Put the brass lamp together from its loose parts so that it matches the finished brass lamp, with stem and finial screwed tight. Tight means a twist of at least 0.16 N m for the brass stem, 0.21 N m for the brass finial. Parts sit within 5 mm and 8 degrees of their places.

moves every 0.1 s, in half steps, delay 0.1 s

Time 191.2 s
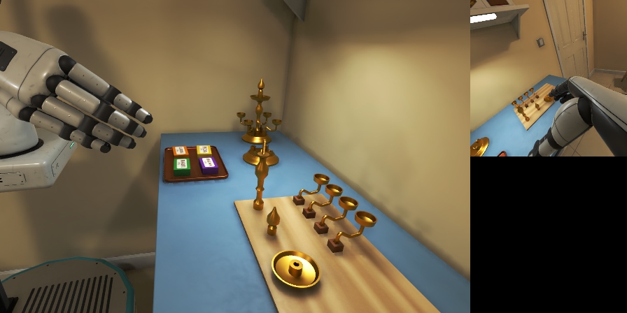C523 R450529368557561555569502428136t521485675i530648677m506649678r482650673l460647646e342438427

hold
Ri499500500m500498500
Ri497500500m500473498r500485502l500497502
Ri494500500m501437479r501441491l502469509
Ri493500499m502425446r502418458l509424494
Rm503449441r503434425l510416453
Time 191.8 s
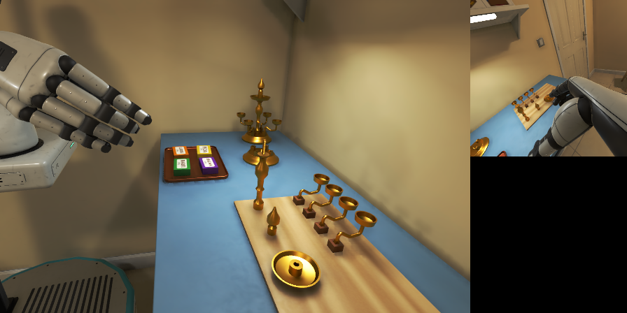C523 R450529368557561555569502428116t521484675i525648677m506596664r483603668l462623654e342438427

Rm502481460r502473443l505453435
Rm501496486r501495474l502490452
Rm500499491r501500496l500500485
Rr501500497l501500497
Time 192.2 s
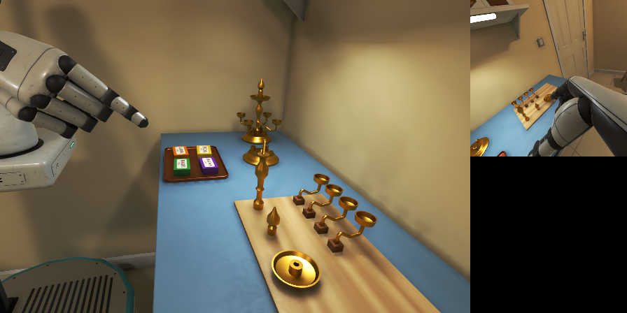C523 R450529368557561555569502428097t521484675i522643678m509562612r485557601l469555591e342438427

Rr500500497l501500497 B502495500
Rr500500497l501500497 B506483500
Rr500500497l500500498 B511469500
Rr500500497 B516458500
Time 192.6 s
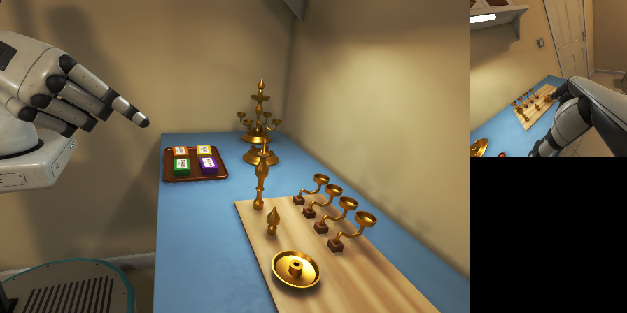C523 R451529366557561555569501427097t521484675i522643678m509562606r486556597l470555586e344438425

B518453500
B517455500
Rr500501499 B513465500
B508478500
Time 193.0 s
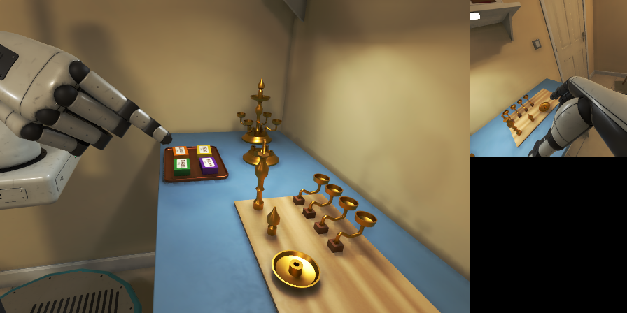C523 R465529349557561555569502428097t521484675i522643678m509562606r486556594l470555585e357438408

hold
hold
hold
hold
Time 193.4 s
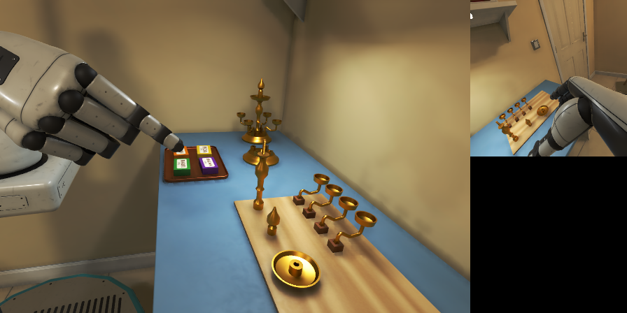C523 R468529345556561556569502428097t521484675i522643678m509562606r486557594l470555585e361438404

hold
hold
hold
R526508503500494500500t500504501i500497500
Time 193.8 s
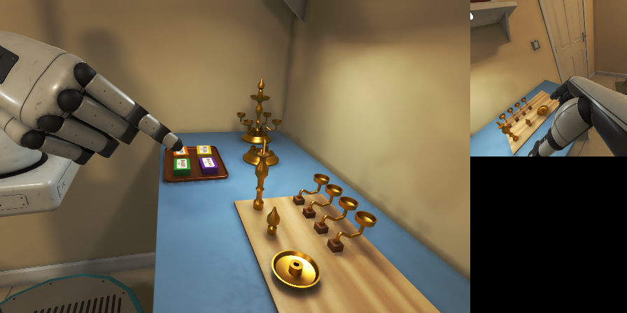C523 R468529345557561555569502428097t521484675i522643678m509562606r486557594l470555585e361438404

R556516506501488502500t500510501i500492500
R586524510501484504500t500514501i500492499
R604528513499480502500t500513500i500494498
R612530511498480501500t500512500i500492499
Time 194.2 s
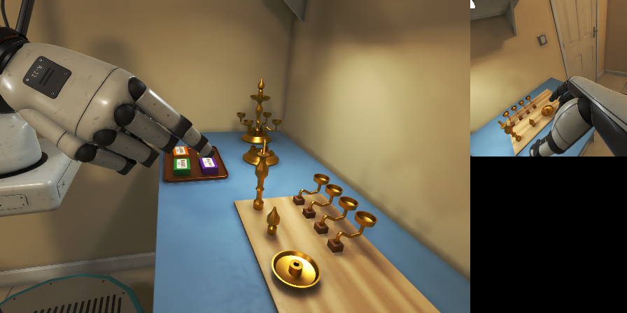C523 R481533347549562561576503435079t522497677i522633678m509562606r486557594l470555585e367436392

R611530507500482500500t500513500i500488500
R611530507500482500500t500513500i500486500
R611532507498482499500t500511500i500487500
R612532511498484499500t500510500i500487500
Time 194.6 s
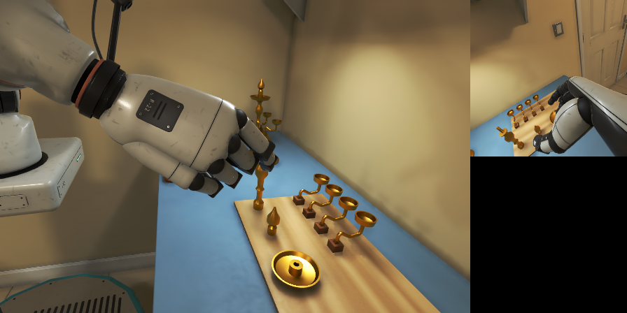C523 R508541348535563569587505451052t522515677i522616678m509562606r486557594l470555585e392440369

R612530512498486499500t500510500i500495500
R610528511498486499500t500509500i500495500
R605530510498484499500t500501500i500496500m500500499l500500499
R603530511498486499500t501512498i501482498m500500496r500500497l500501497
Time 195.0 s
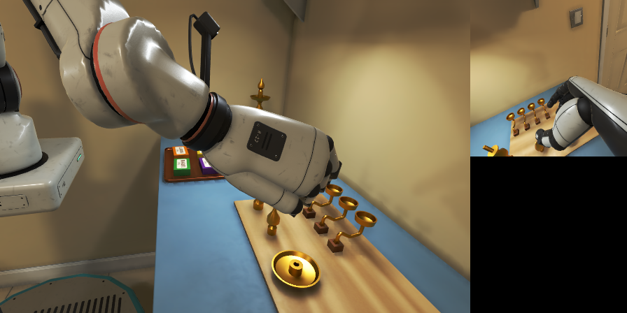C523 R531549351524564573593505464038t522525677i522607678m509562606r486557594l470555585e413451359

R602532513497486497500t500502500i500499500m500501500r499500500l500501500
R605530515497486497500t500512499i500492499m500500499r500500499l501500499
R604532513495486497500t499496501i499507501m500500502r500500502l501500501
R594534514495488497500
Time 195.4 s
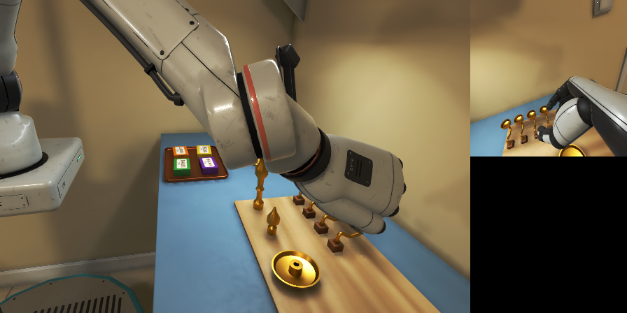C523 R553557353514566574597505477026t522534676i522599677m509562604r486557593l470556584e432469353

R579536518495492497500l500500501
R547536519497496497500
R518532520i500501500
R503518510
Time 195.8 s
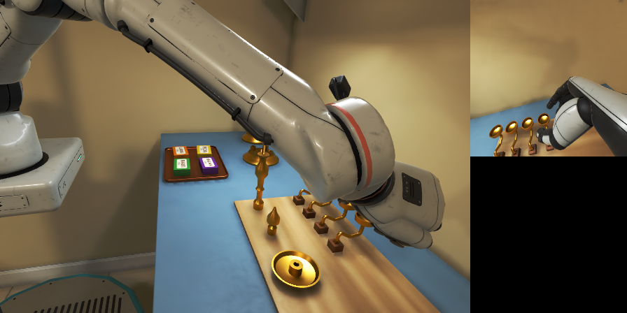C523 R564565356509568573598505483035t521528677i522605678m509562605r486557594l470556585e441481352

R499504504
hold
hold
hold
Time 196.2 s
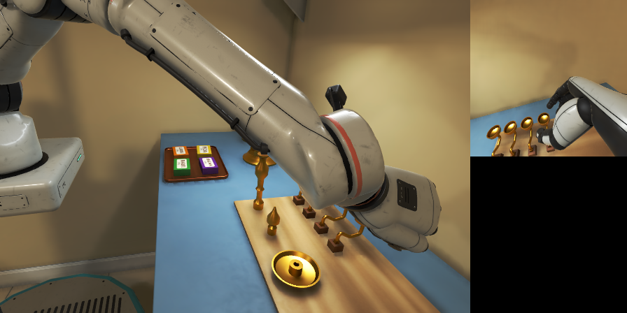C523 R565566357511567573598504482035t521527677i522606678m509562605r486557594l470556585e441482353

hold
R496496501
R495494504
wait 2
R498498501
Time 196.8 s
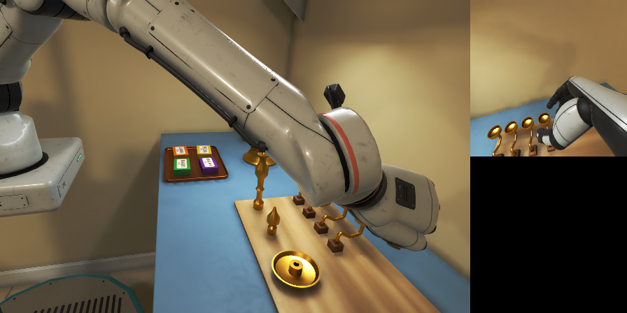C523 R564566357511567573598504482035t521527677i522606678m509562605r486557594l470556585e441481353

hold
R503504503
R513518509500498500500
R519532515500496500500
R517538522500496500500
